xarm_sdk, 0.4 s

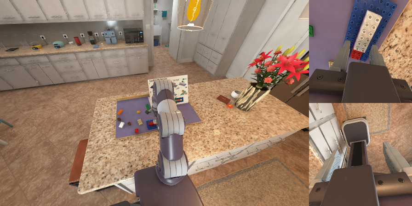R 330 -114 1220, 0 0 -100, 0 -100 0, 94. L 110 611 1016, 0 1 -100, 15 -99 -1, 45. Base. Head 76 45. Camera -39 82 1743, 17 69 -71, 97 -24 0
right.set_servo_cartesian([330.2, -114.3, 1220.5, 179.9, 0.1, 0.0])
right.set_gripper_position(850)
left.set_servo_cartesian([109.8, 610.7, 1015.8, -179.6, -0.2, 8.5])
left.set_gripper_position(403)
base.move(0.0, 0.0, 0.0)
head.move(76.0, 44.7)

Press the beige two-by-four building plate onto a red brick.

right.set_servo_cartesian([329.6, -114.0, 1220.6, 179.9, 0.1, 0.0])
left.set_servo_cartesian([60.8, 630.8, 1024.5, -180.1, -0.1, 42.2])
left.set_gripper_position(430)
